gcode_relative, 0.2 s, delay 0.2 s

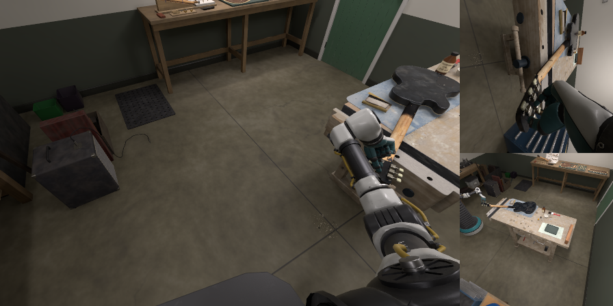R 341 -663 84, -62 -21 -76, 53 -82 -21, 14, tips 14 27 124, 15 67 126, 7 44 64, -10 43 56, -22 42 51. Base. Head -18 48. Camera 66 -31 661, 64 -20 -74, -31 -95 0

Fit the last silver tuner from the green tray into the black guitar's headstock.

G91 G1 X14.3 Y0.7 Z33.9 A0.0 B0.0 C0.0 S25.1
M100 (thumb) 0.9 -10.2 0.0
M100 (index) 1.1 9.5 -0.7
M100 (middle) -0.5 -1.1 2.8
M100 (ring) 0.1 -1.4 1.5
M100 (little) 0.8 -1.6 3.1
